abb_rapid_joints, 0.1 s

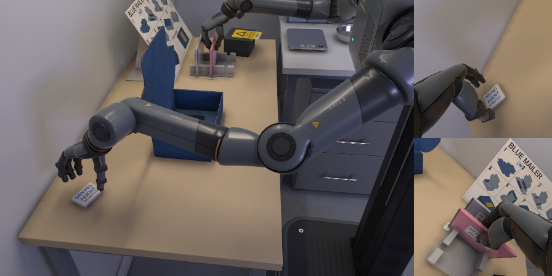R joints 1 56 -2 107 51 -63 10, 557 -425 93, 0 0 -100, 99 11 0, 4, tips 17 34 124, 24 54 125, 6 54 124, -13 52 122. L joints 45 31 -26 61 38 -55 -8, 761 290 65, 9 19 -98, -92 39 -2, 69, tips 16 -4 123, 27 -89 125, 6 -89 125, -16 -89 121. Torso joints 678. Base. Camera 348 865 699, 14 -76 -63, -99 -16 -3
T_ROB_R: MoveAbsJ [1.4,56.1,-1.7,107.3,50.9,-62.9,10.4], vmax, fine, tool0;
T_ROB_R: g_MoveTo 3.7;
T_ROB_R: Set_thumb [16.8,33.8,123.6];
T_ROB_R: Set_index [24.1,54.4,125.3];
T_ROB_R: Set_middle [5.6,53.7,124.1];
T_ROB_R: Set_ring [-13.0,51.5,121.6];
T_ROB_L: MoveAbsJ [44.6,31.3,-26.4,61.0,37.6,-54.7,-7.7], vmax, fine, tool0;
T_ROB_L: g_MoveTo 68.7;
T_ROB_L: Set_thumb [16.4,-4.1,123.3];
T_ROB_L: Set_index [27.4,-89.2,124.7];
T_ROB_L: Set_middle [5.6,-89.4,124.6];
T_ROB_L: Set_ring [-16.3,-88.8,121.5];
Set_torso [677.6];
Set_base [0.0,0.0,0.0];

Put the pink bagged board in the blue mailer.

T_ROB_R: MoveAbsJ [1.5,56.3,-1.4,107.6,51.2,-63.4,10.6], vmax, fine, tool0;
T_ROB_R: g_MoveTo 0.0;
T_ROB_R: Set_thumb [18.9,55.1,115.8];
T_ROB_R: Set_index [23.2,40.8,119.1];
T_ROB_R: Set_middle [5.6,49.2,122.0];
T_ROB_R: Set_ring [-13.0,47.5,119.5];
T_ROB_L: MoveAbsJ [44.5,31.4,-26.4,61.1,37.6,-54.7,-7.7], vmax, fine, tool0;
T_ROB_L: Set_thumb [16.5,-4.2,123.3];
T_ROB_L: Set_index [27.0,-89.2,124.7];
T_ROB_L: Set_middle [5.6,-89.6,124.6];
T_ROB_L: Set_ring [-16.1,-88.7,121.1];
Set_base [0.1,0.0,0.0];
